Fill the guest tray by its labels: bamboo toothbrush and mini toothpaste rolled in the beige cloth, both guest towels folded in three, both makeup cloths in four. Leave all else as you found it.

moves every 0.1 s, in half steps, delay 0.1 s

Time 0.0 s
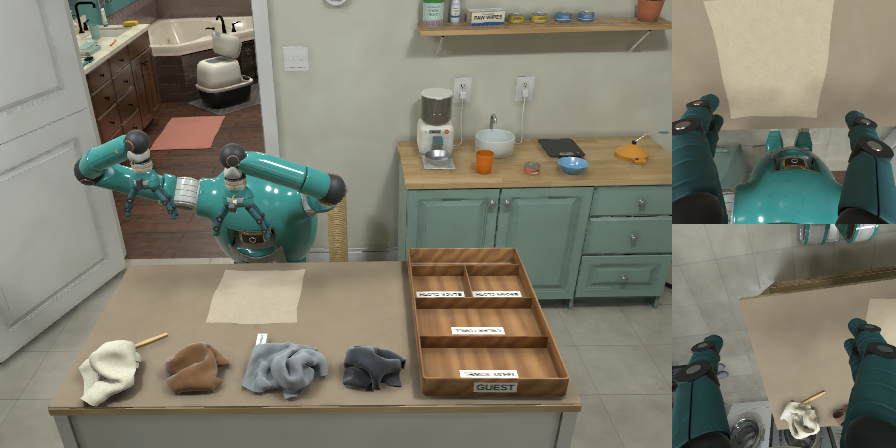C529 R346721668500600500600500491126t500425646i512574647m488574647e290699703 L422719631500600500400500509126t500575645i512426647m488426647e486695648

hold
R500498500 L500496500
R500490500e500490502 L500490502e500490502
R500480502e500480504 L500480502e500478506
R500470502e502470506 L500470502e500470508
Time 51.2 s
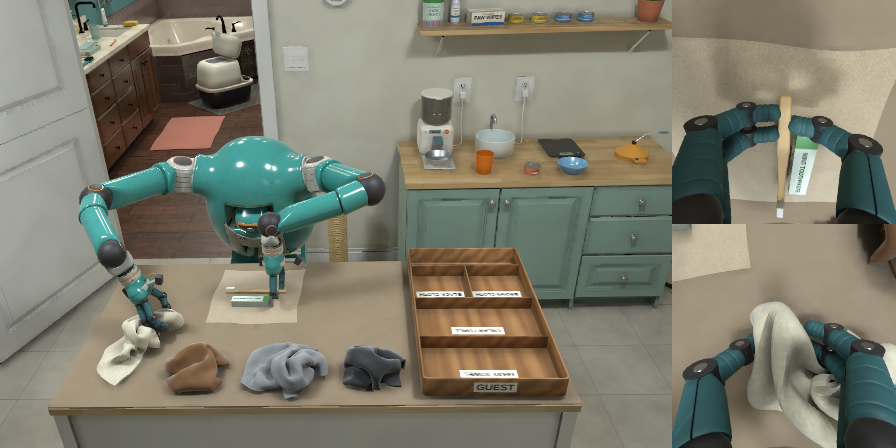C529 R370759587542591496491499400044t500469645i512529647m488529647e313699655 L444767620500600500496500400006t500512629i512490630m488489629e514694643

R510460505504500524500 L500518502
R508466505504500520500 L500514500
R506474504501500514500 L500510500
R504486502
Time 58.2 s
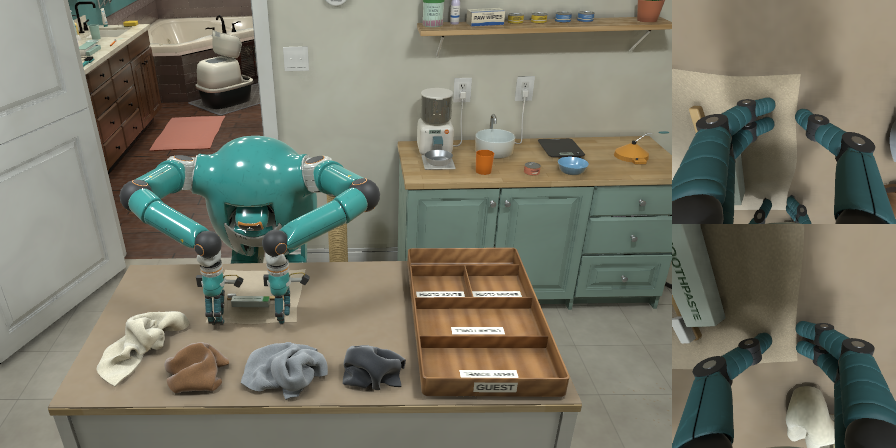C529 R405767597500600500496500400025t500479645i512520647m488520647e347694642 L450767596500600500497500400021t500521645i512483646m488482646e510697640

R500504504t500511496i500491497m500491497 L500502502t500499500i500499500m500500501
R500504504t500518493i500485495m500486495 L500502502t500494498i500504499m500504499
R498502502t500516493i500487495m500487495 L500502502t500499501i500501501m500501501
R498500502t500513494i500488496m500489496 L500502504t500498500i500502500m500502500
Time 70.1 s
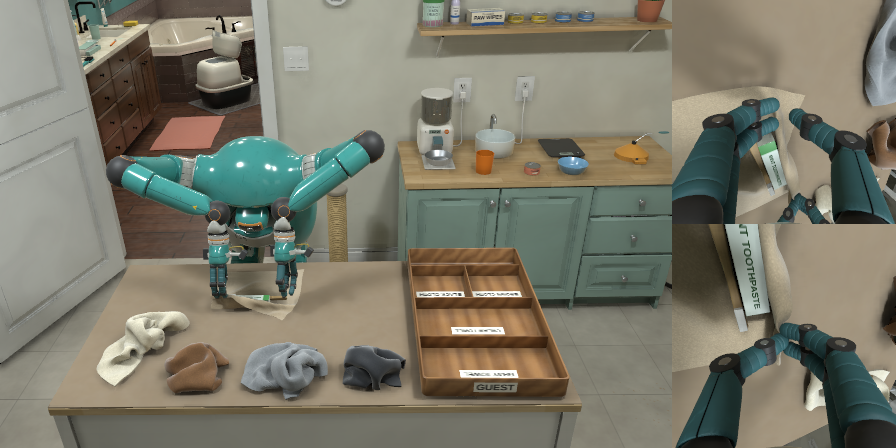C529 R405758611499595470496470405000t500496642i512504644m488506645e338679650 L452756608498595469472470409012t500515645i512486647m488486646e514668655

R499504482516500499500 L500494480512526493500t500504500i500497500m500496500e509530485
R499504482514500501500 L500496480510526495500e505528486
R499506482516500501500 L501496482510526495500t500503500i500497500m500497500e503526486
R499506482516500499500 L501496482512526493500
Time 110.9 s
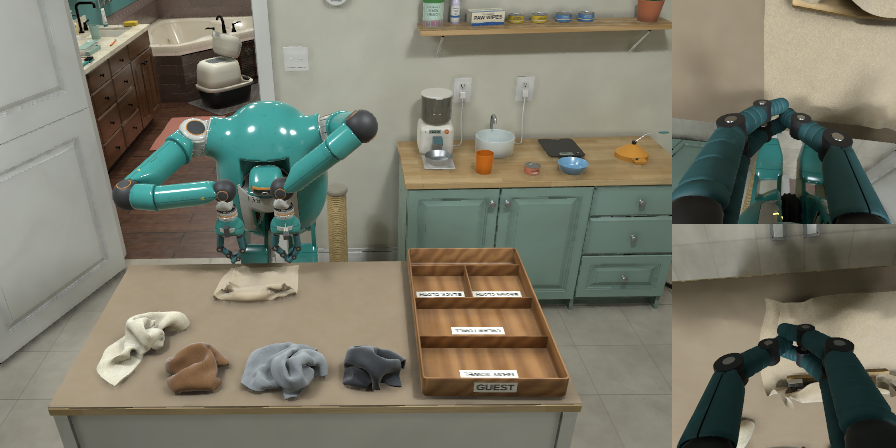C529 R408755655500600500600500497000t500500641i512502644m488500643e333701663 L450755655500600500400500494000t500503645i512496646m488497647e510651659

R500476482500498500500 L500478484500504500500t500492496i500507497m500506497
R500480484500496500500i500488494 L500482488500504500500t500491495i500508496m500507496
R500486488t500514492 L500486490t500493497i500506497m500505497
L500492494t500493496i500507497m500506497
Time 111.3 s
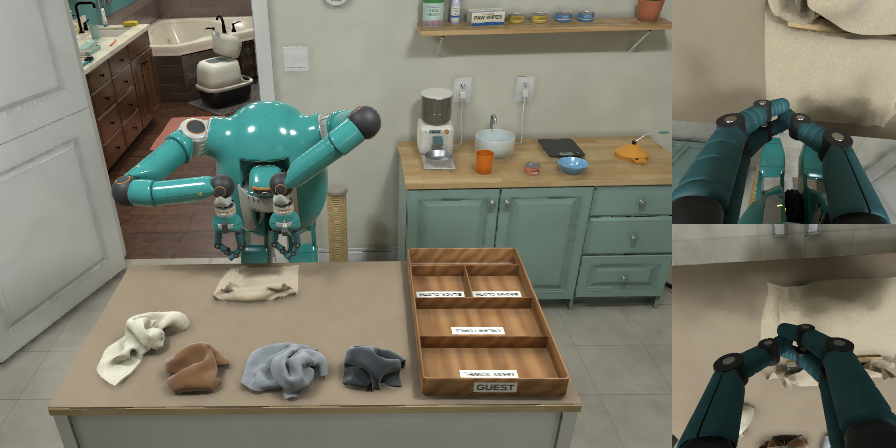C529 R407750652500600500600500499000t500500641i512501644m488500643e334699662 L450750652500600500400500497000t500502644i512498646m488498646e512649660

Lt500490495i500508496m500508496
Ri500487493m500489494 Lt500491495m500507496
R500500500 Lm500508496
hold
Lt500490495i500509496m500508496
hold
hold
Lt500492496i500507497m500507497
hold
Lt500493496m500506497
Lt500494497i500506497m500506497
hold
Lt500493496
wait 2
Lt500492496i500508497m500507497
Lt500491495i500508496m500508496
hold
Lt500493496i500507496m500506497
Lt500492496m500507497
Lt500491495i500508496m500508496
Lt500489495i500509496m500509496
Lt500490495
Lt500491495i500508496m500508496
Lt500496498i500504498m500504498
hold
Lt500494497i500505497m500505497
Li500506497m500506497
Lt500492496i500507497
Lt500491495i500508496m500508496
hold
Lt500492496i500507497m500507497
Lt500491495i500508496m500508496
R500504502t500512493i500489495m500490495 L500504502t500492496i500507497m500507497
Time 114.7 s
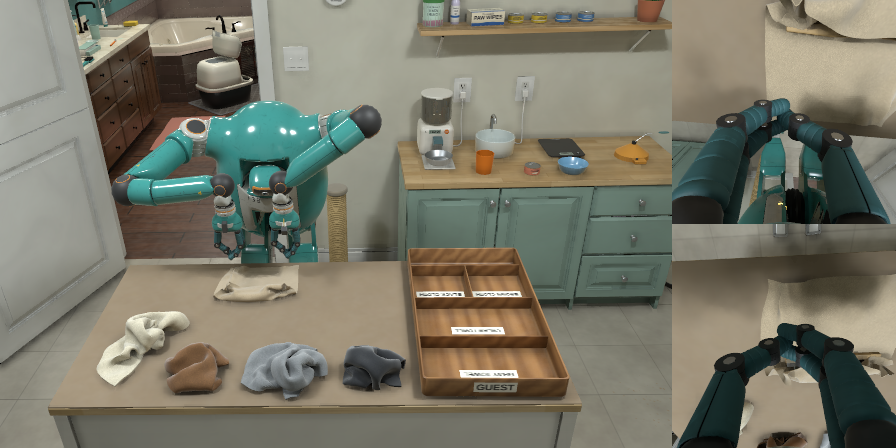C529 R407750651500600500600500499000t500500641i512501644m488500643e334698662 L450750651500600500400500497000t500501644i512498646m488498646e512649660

R502512506t500503498i500496498m500498499 L498512508t500499499i500501499m500501499
R506520512500502500500t500490503i500508502m500509502 L498520514500496500500t500508501i500494500m500493500
R508526518500504500500t500481504i500516502m500516503 L498526518500494500500t500516502i500487501m500486501
R508530520500504498500t500486504i500511502m500512503 L496530522500494500500t500510502i500492501m500491501e482508492
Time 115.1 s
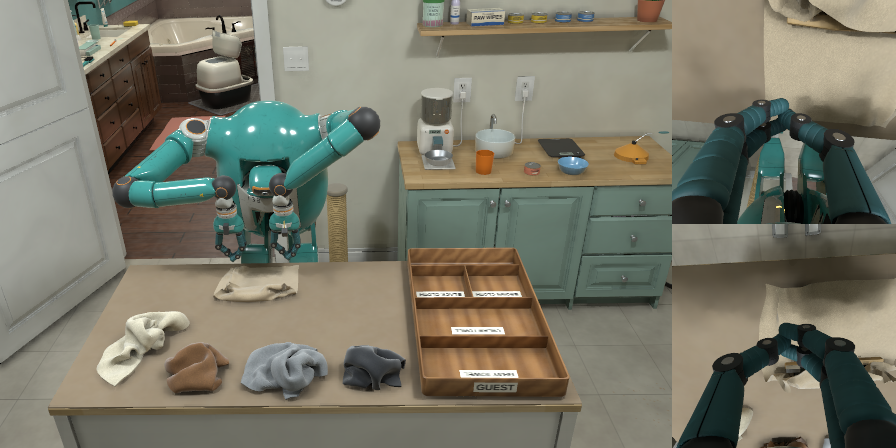C529 R408753653499600500600501498000t500498642i512504645m488503644e334700662 L450753654500600500400500495000t500504643i512496645m488496645e511650659

R508534522t500482502i500516501m500517502 L496534524500494500500t500514501i500486501m500487501
R508532522500504500500t500494501i500506501m500507501 L496534522500496500500t500506500i500494500m500494500
R506532522t500488500i500512500m500513500 L496534522500496500500t500512500i500487500m500488500
R506526518500502500500t500496500i500505500m500505500 L498528518500496500500t500505500i500495500m500495500
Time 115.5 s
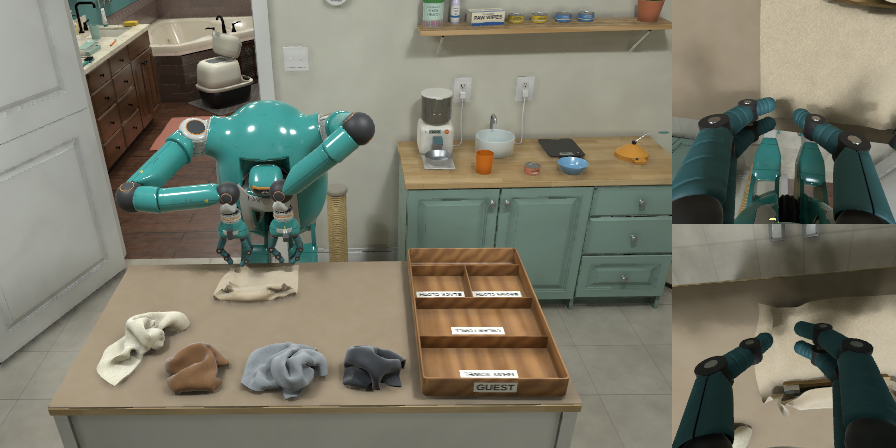C529 R410761658500600500600500495024t500479646i512520647m488520647e336706663 L449761659500600500400500491021t500520645i512482647m488482646e506654656

R504520514500502500500t500488500i500512500m500512500 L498522514500496500500t500511500i500488500m500488500
R504514510t500489500i500511500m500511500 L498514510t500512500i500487500m500487500
L500506506500498500500t500511500
hold
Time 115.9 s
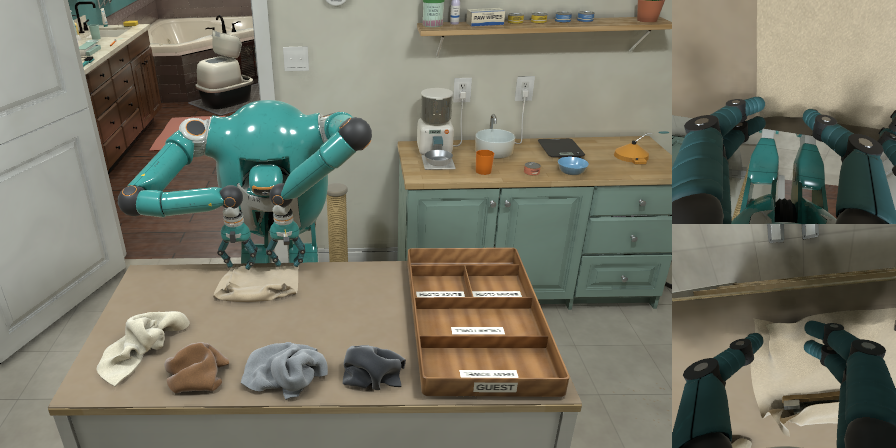C529 R411764660500600500600500494047t500467646i512531647m488531647e336708664 L449764661500600500401500489044t500531646i512470647m488470647e505656655

hold
hold
R502502496500500498500 L496504500500500498500
R504506492500500494500 L492508502500500496500
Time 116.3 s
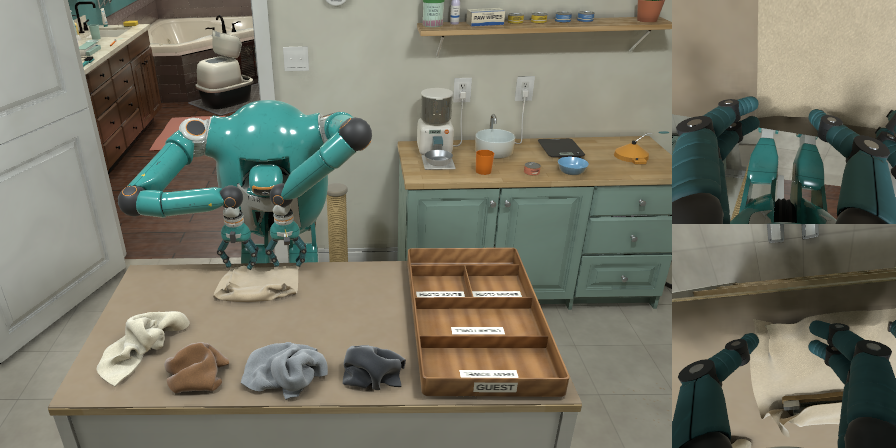C529 R411764660500600500600500494053t500464646i512534647m488534647e336708664 L449764661500600500401500488052t500535645i512466647m488466646e505657655

R502510492500500494500 L490510502500500494500
R502510496500500496500 L492510502
R502510498 L496510502500500498500
R502510500 L500510500
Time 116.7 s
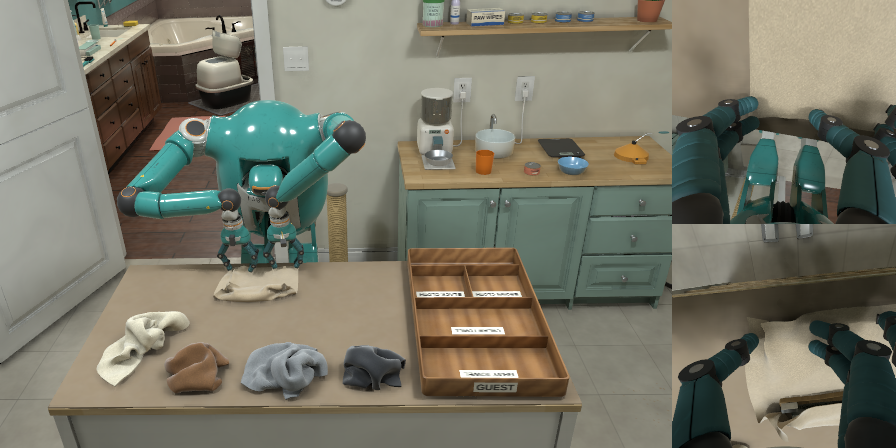C529 R412766659504600500600496494053t500464646i512534647m488534647e335709665 L447767662504600500401504488052t500535645i512466647m488466646e501658654

R502510500 L500508500
R500508500 L502508500
L502508500
L502508500502500498500t500502501
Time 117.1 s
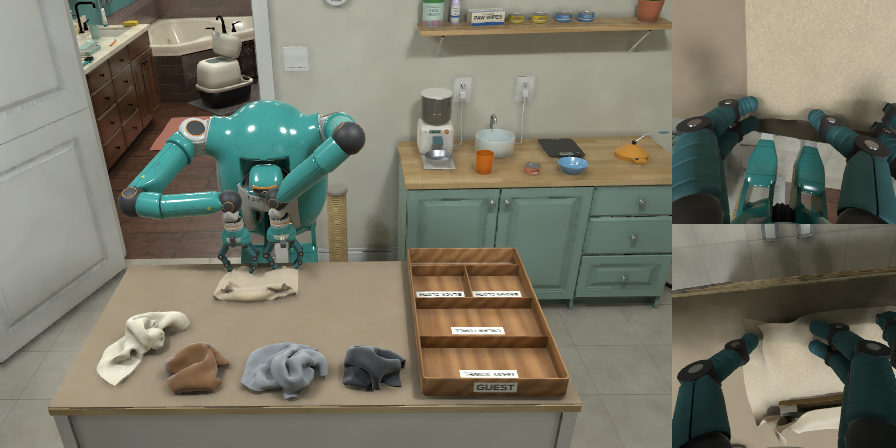C529 R412767659503600500600497494053t500464645i512534647m488534647e335710665 L447767662503600500401503488051t500534645i512466647m488466646e500659654

hold
hold
R500506498m500499500 L502508500t500501501
R502506498t500505499i500496499m500496499 Lt500495500i500504500m500504500
Rt500503500i500497500m500496500 L500508500t500487497i500511498m500510498
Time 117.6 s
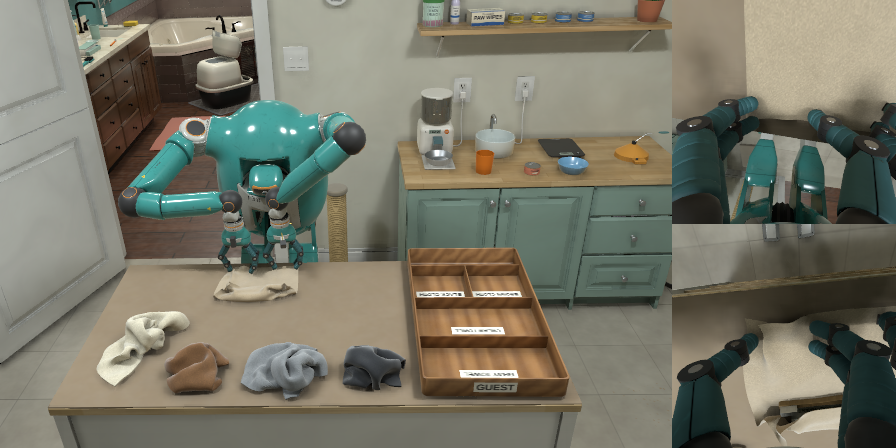C529 R412767659503600500600497494053t500464645i512534647m488534647e336710665 L447767662502600500401502489051t500534645i512466647m488466646e501659654

R504506498t500505500i500497500m500496500 L500508500t500479494i500517496m500517496
Rt500513498i500492499m500491499 L502508500t500475492i500519495m500519495
R506506500t500500501i500496500m500495500 Lt500481494i500516496m500516496
R506506500i500496500 L498502498t500491499i500510499m500509499
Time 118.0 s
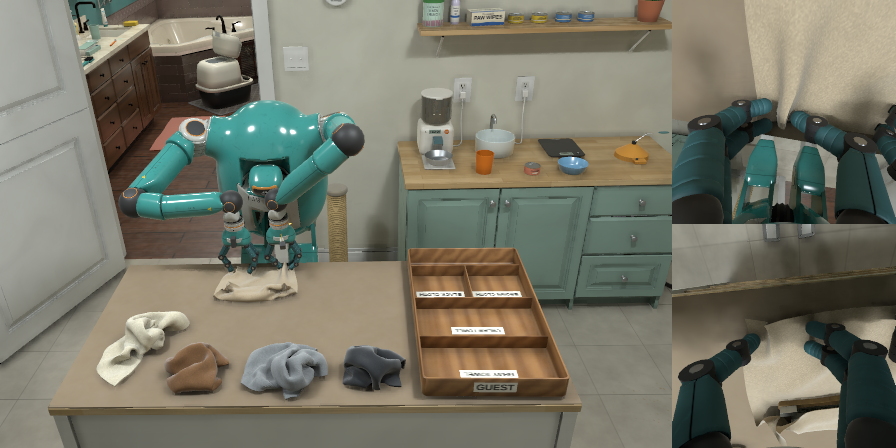C529 R412767659502600500600498494040t500469644i512527646m488526646e336710664 L447768662504600501401504488007t500510638i512485642m488485642e500660653

Rt500505500i500497500m500496500 L496500498t500499502i500504501m500503501e490494500
R504506500t500516496i500490497m500489497 L496500500t500505504i500498502m500498502
Rt500520495i500488497m500487496 L496500500t500511505i500493503m500494503
R504506500t500500501i500499501m500499501 L496500498t500513506i500491504m500491504
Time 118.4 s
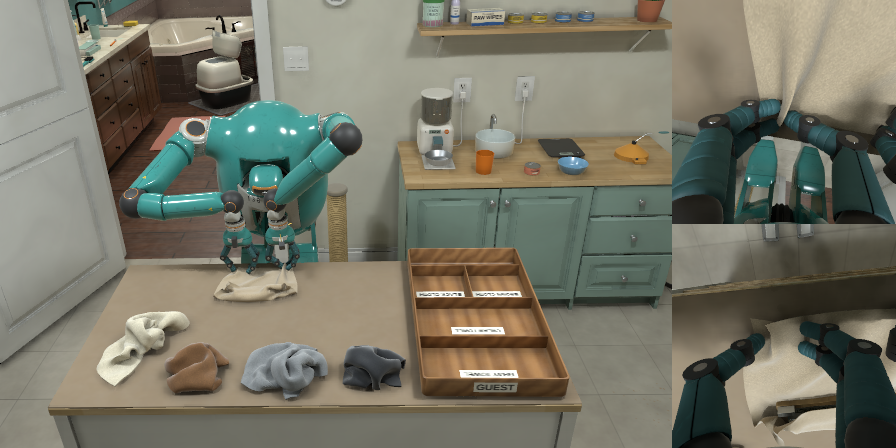C529 R413768659503600500600497494028t500476643i512522645m488520645e337710664 L446768662504600500401504488005t500510640i512488643m488487643e498659653

R504502500t500496503i500504502m500504502 Lt500513505i500491504m500491504
Rt500502501i500498501m500498501 L498504500t500512505i500492503m500492503
Rt500512497i500490497m500489497 Lt500512504i500493502m500494502
Ri500488497 Lt500512503m500494501
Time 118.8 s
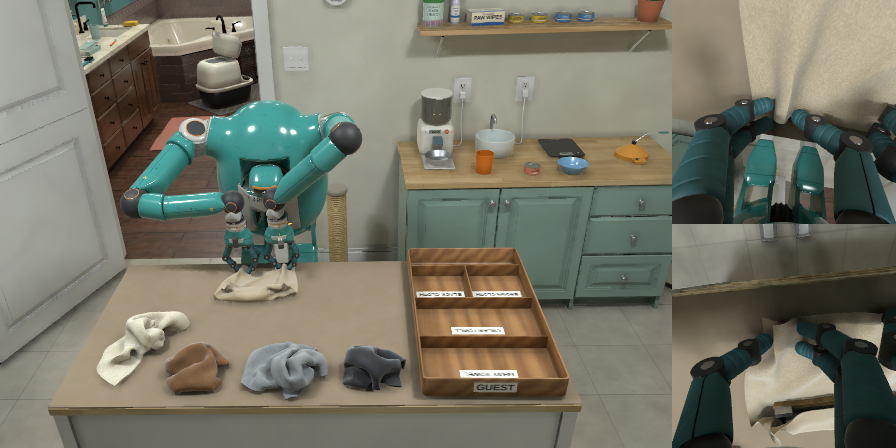C529 R414768659503600500600497494017t500483643i512518645m488515645e337711664 L445768662504600500401504489020t500517644i512480647m488480646e498659654

Rt500507498i500493498m500493498 Lt500513503i500495501m500495501
Rt500500501i500498500m500498500 Lt500513503
Rt500497503i500501502m500501502 Lt500512503
Rt500496503i500503502m500502502 Lt500512503
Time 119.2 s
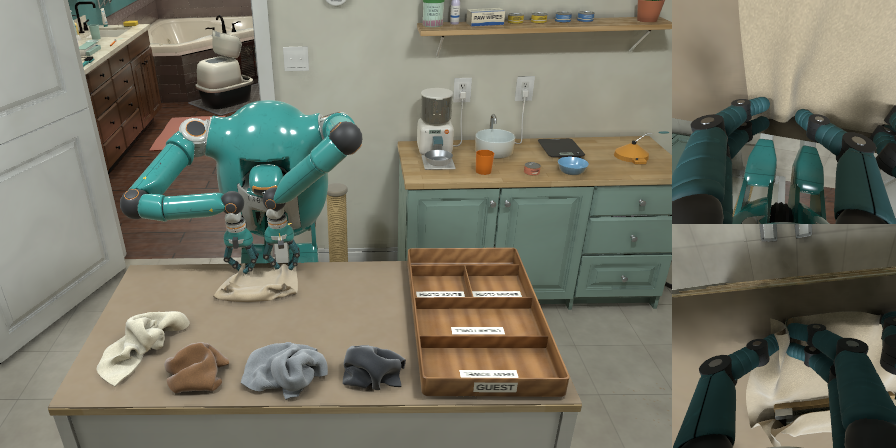C529 R414768659504600500600496494004t500489642i512511644m488509644e337711664 L445767662504600500401504489027t500521644i512477647m488476647e498659654

Rt500496503m500502502 Li500499500m500499500
Ri500501501 Lt500504502i500502500m500502500
Rt500496502i500501501 Lt500497500i500505499m500505499
Rm500501501 Lt500492498i500509497m500509497
Rt500495502i500502501m500503501 Lt500485494i500514495m500514495
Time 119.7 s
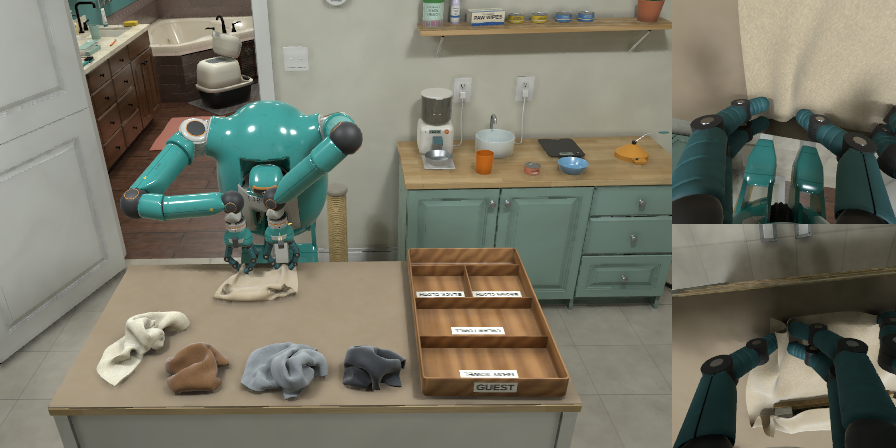C529 R414768659504600500600496494007t500488643i512513645m488511645e337711664 L445767662503600500401503489025t500520645i512478647m488478647e498659653

Rt500493502i500504501m500506501 Lt500484494i500514496m500513496
Rt500493502i500505501m500508501 Lt500489496i500509498
Rt500492502i500505501m500508501 Lt500497500i500504500m500503500
Rt500492502i500504501m500506501 Lt500502503i500500502m500499502
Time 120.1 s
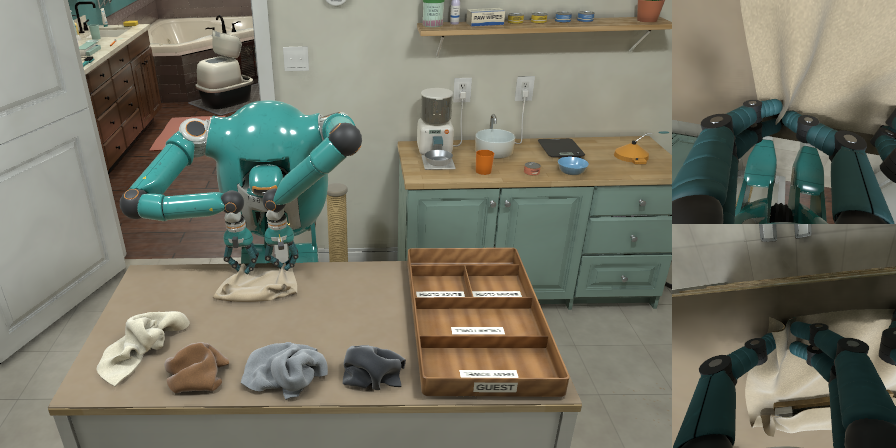C529 R414767659504600500600496494014t500485644i512516646m488516646e337711664 L446768662504600500401504488000t500506639i512491643m488492642e498659653

Rt500497501i500501500m500500501 Lt500504504i500498502m500497503
Rt500502500i500496499m500495499 Lt500505503i500497502m500497502
Rt500508498i500492498m500491498 Lt500504503m500497502
Rt500512496i500489497m500488496
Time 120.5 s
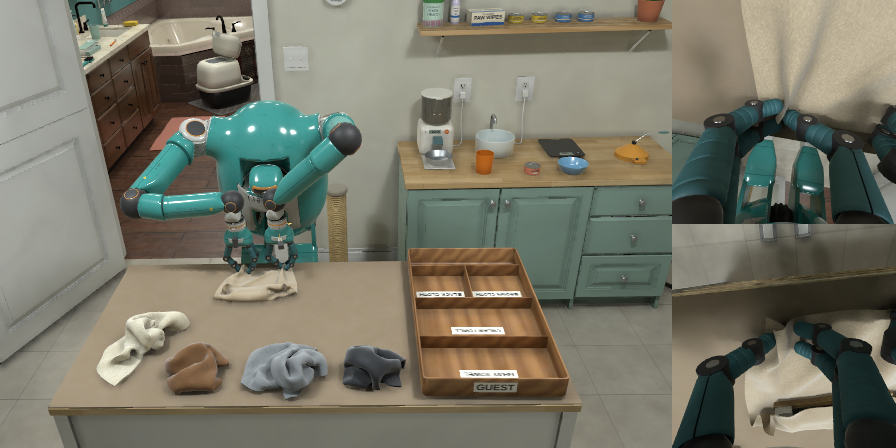C529 R414767659504600500600496494015t500484644i512516646m488516646e337711664 L445768662504600500401504488000t500508642i512491644m488491644e498659653

L500504500
Rt500510496i500491497m500491497 Li500499501m500498501
R500502500 Lm500499501
Rt500511495i500490496m500491496 Lt500499500i500503500m500502500
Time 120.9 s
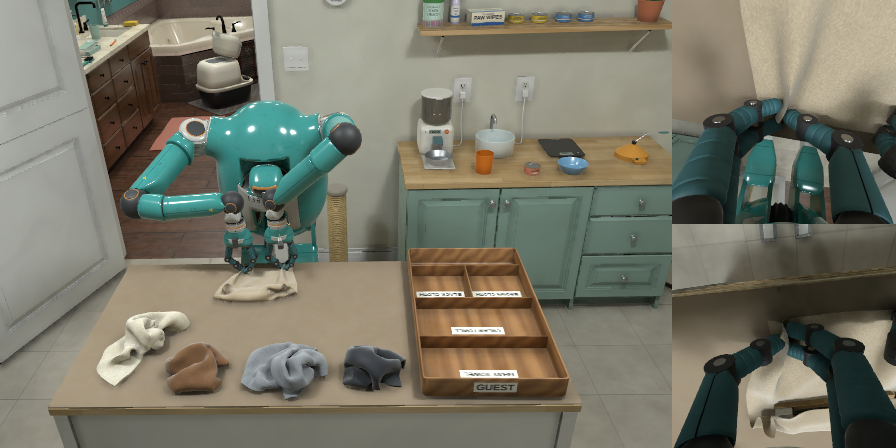C529 R414768659504600500600496494000t500493641i512509644m488508644e337711664 L445768662504600500401504489001t500508643i512490645m488490645e498659653

R500502500 L500506500t500494498i500506498m500506498
Rt500510496m500491497 Lt500492497i500508498m500507498
Rt500508497i500493498m500492497 Lt500493497i500506498
L500504500m500504499
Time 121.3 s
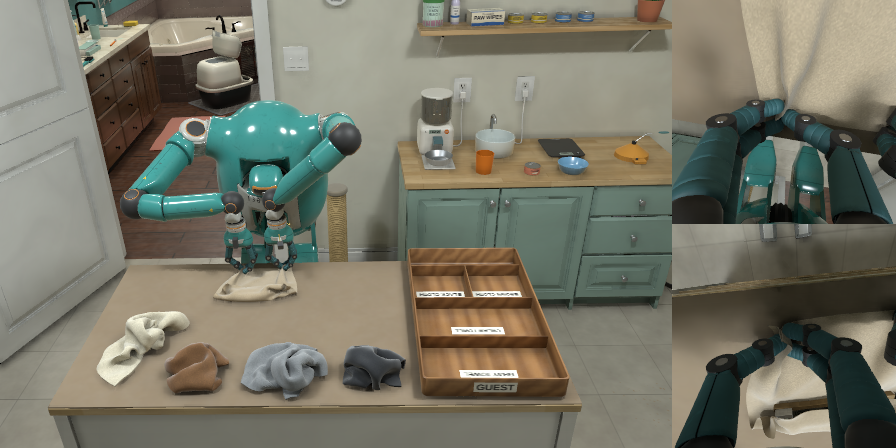C529 R414768659504600500600496494000t500495641i512507643m488507644e337711664 L445768662504600500401504488000t500506642i512492644m488494644e497659653

Rt500513493i500488495m500487494 Lt500488494i500511496m500508497
Rt500514492m500486494 Lt500484491i500514494m500511495
Ri500487494 Li500514494
Rt500515492 Li500515494m500510495
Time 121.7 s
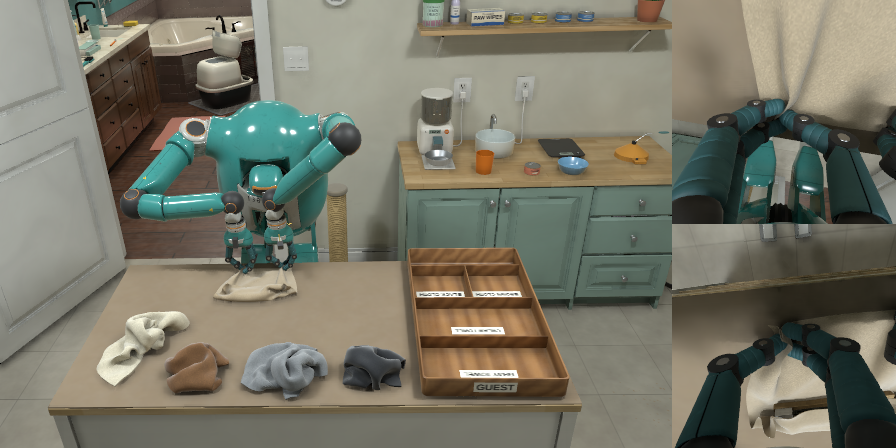C529 R414768659504600500600496494000t500495641i512506644m488507644e337711664 L445768662504600500401504488000t500504642i512493644m488497643e497659653

Lt500485491
Rm500486494
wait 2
R500496498 L500498498
R500490496 L500492496
R500482496m500485493 L500484494t500484491
R500478496 L500480494
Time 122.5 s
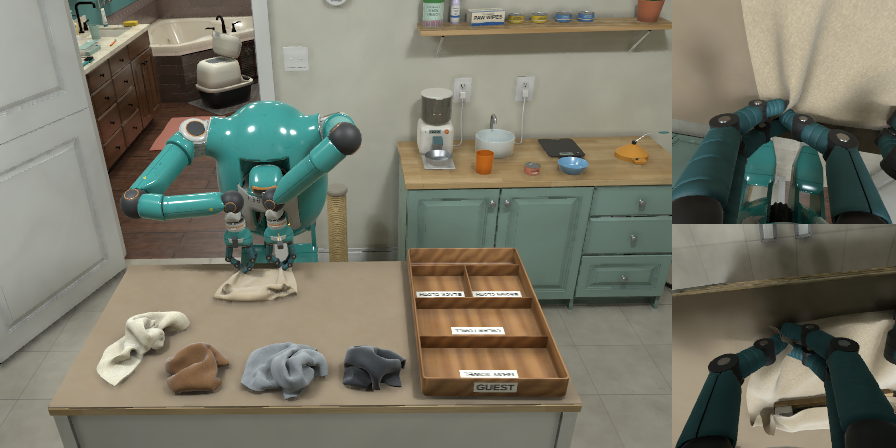C529 R414767658504600500600496494000t500496642i512506644m488507645e337710664 L445767661504600500401504489000t500504642i512494645m488498643e498659653

R500478496 L502478494
R500480494 L502478492
R500480492 L502480490500502500500i500515493m500510495
R498480490500498502500 L502480488500502502500
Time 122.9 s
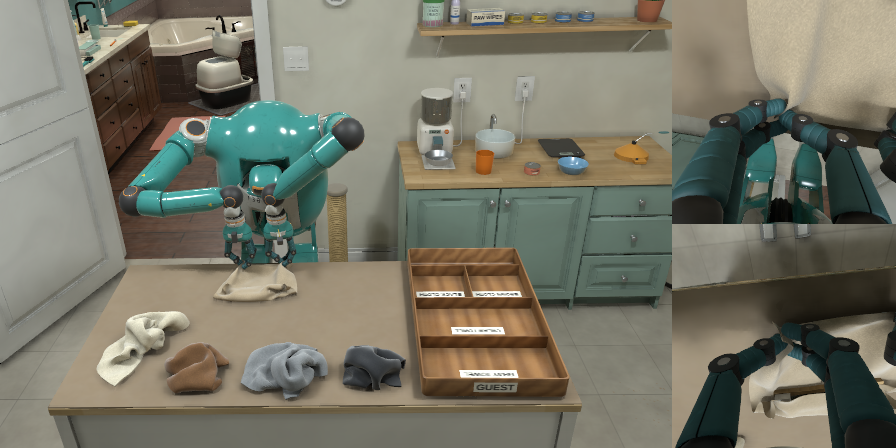C529 R414762657504600500600496494000t500496642i512506644m488507645e337708663 L445762660504600500401504489000t500503642i512494645m488498643e500656655

R498480488 L502478486500504502500
R500478486500496504500 L502478484500506502500
R500478484500496504500 L502480482500506502500
R500482484500496504500 L502482484500506504500
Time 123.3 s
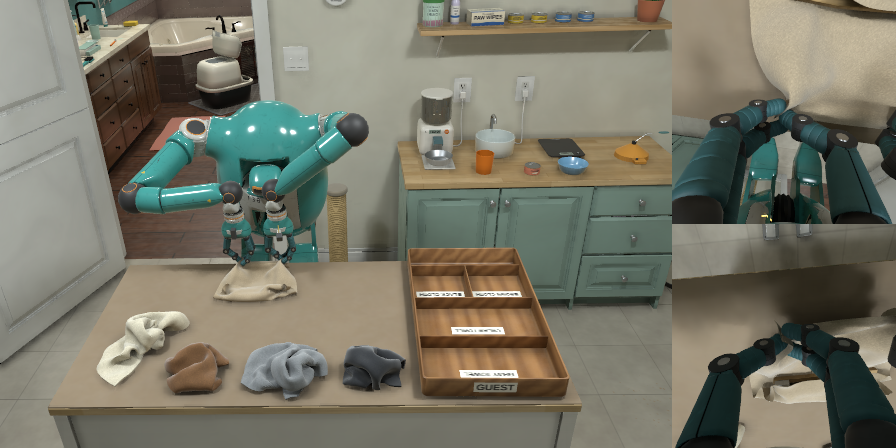C529 R414757654502600500600498497000t500496642i512506644m488507645e339704661 L446757656502600500400502492000t500504642i512494645m488498643e504653656

R500486488500496502500 L502486486
R500490492500496502500 L500490490500502502500
R498496496 L500496494
hold
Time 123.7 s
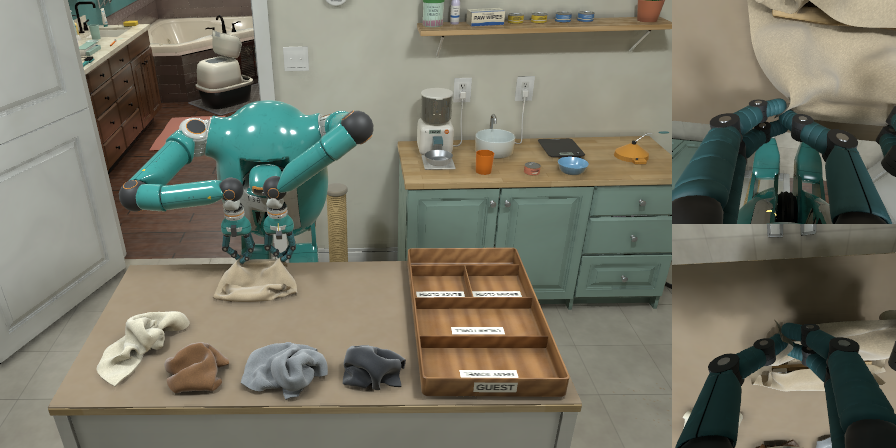C529 R414754652500600500600500499000t500496642i512506644m488507645e339702660 L446754654500600500400500495000t500504642i512494645m488498643e506652657

hold
hold
R500494494 L500494494500502500500
R500486488e500484496 L500486488
R498480482 L502478482
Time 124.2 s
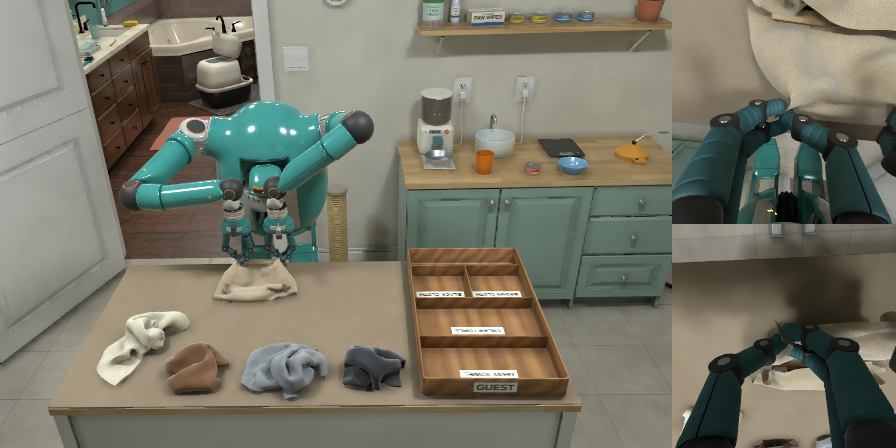C529 R414753651500600500600500499000t500496642i512506644m488507645e340700659 L446753652500600500400500496000t500504642i512494645m488498643e507652657

R498476478 L502476478
R498474476500498500500 L502474474e504484508
R496476474 L502476472500502500500e502488506
R496480472 L502480472
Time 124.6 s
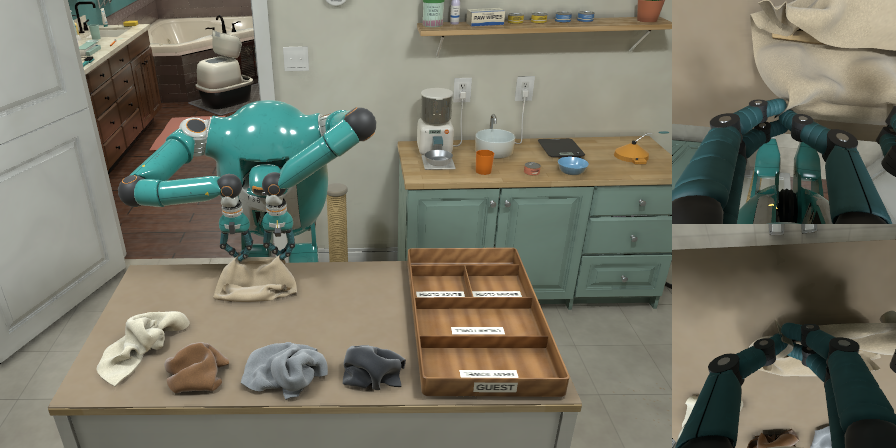C529 R413748647500600500600500500000t500496642i512506644m488507645e340697659 L446749648500600500400500496000t500504642i512494645m488498643e508650659

R496484472502498500500 L502486472
R498484468502498500500i500487494 L502484466502502498500
R498490466506500500500 L502490464506500498500
R500494462510500500500 L502494460510500500500
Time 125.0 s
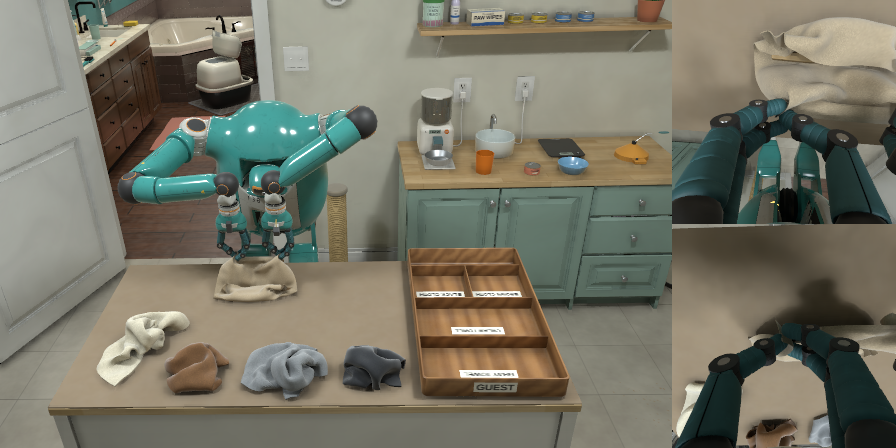C529 R413744640500600501600500501000t500496642i512506644m488507645e341695658 L446744641500600501400500497000t500504642i512495645m488498643e509650659

R500494458512500502500 L502494458512500500500
R500494456512500502500 L502496456512500500500
R500496456512500500500t500515491 L502498456512500500500
R500500458510500500500 L500502458512500500500
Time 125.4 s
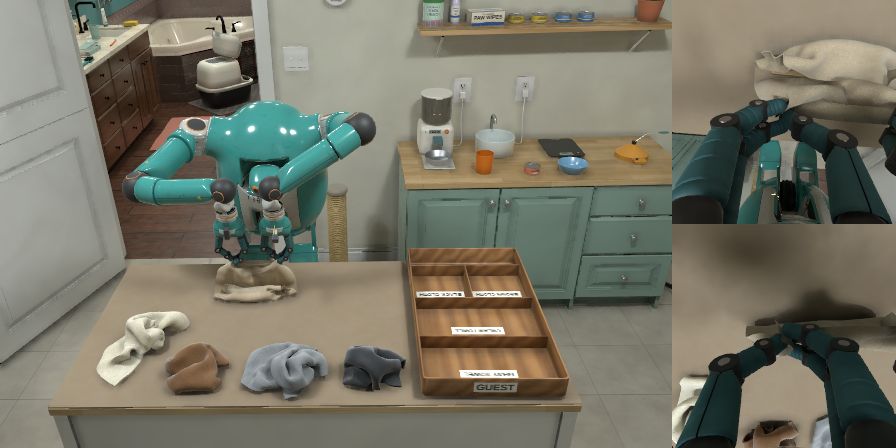C529 R413742632500600510600500501000t500496642i512506644m488507645e345693656 L446743632500600509400500497000t500504642i512495645m488498643e508654657

R498502458508500500500 L502504458510500500500
R500510460508500500500 L502508458510500500500
R500516460508500502500 L502514460510500500500
R500520460508500502500 L502520460510500498500
